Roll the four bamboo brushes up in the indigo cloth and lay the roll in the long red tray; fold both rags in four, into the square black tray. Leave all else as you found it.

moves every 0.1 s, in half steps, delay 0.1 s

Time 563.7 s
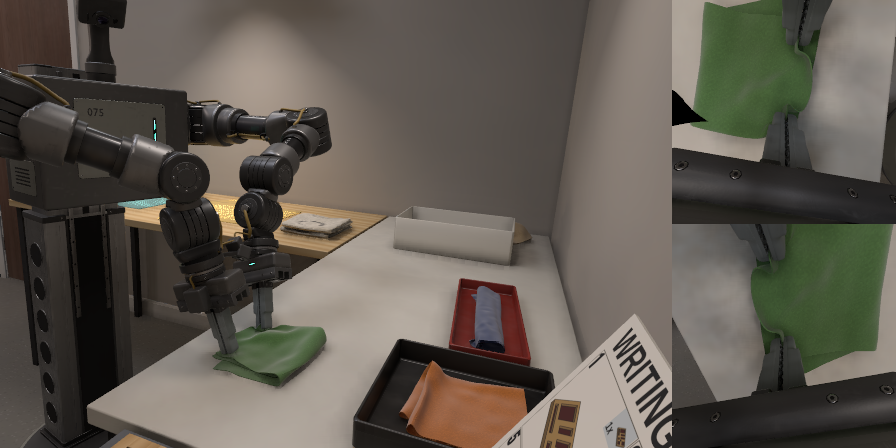C512 R459592422531595495588470464002e389501398 L469591443513588455421537549002e482504526

R497508482
R495508481 L502510501
R494508482
R496506484
R497506486
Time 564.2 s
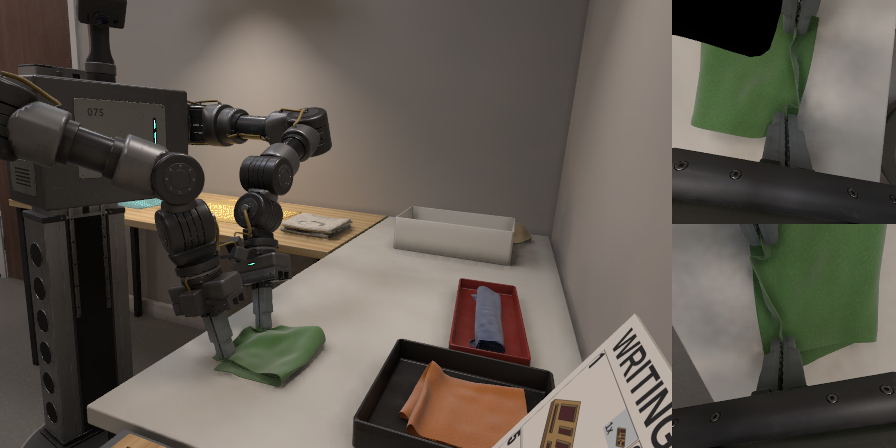C512 R458592419531595495588470464002e387501396 L469591443513588455421537549002e482504526

R497506489
R498506492
hold
hold
hold
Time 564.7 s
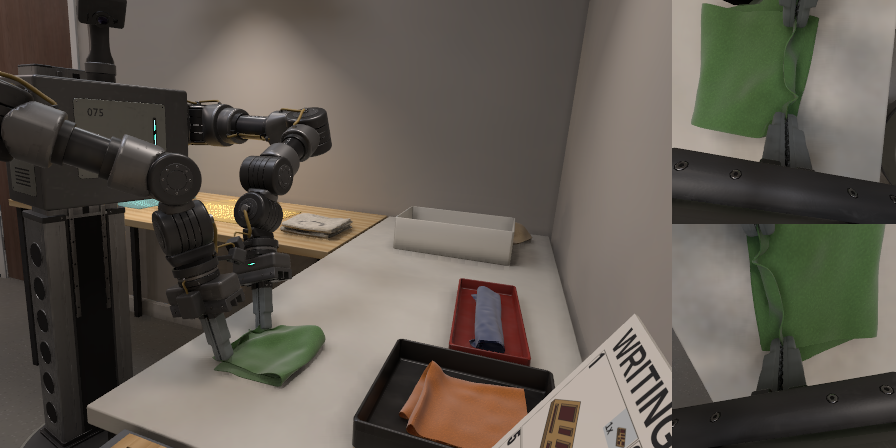C512 R458592417530595495588470464002e387501396 L469591443513588455421537549002e482504526

hold
R502500492501504503500
R505496491502506504500e508488507
R507494492502506504500
R506492494502506504514
R502492497504508505506
R498496496506508506505
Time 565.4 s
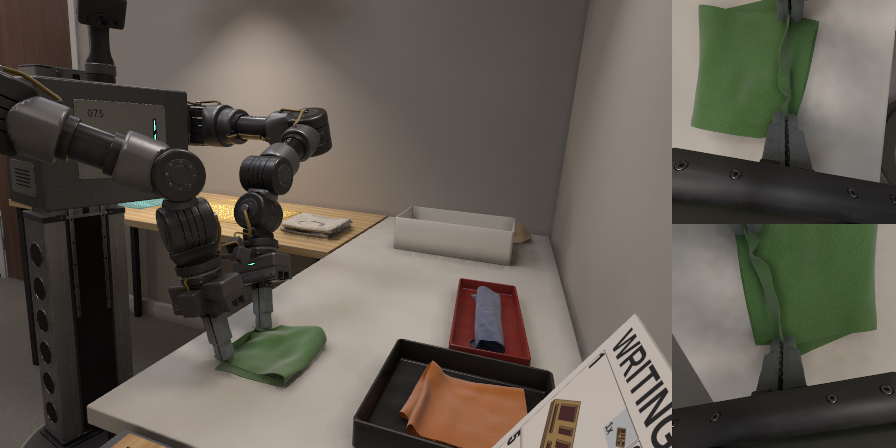C512 R459591416527596495587473459014e389499397 L469591443513589455421537549002e482504526

R497498498506508506500
R495498497505510508500
R492490498506512509508
R491484499506512509506
R488482500505512510500
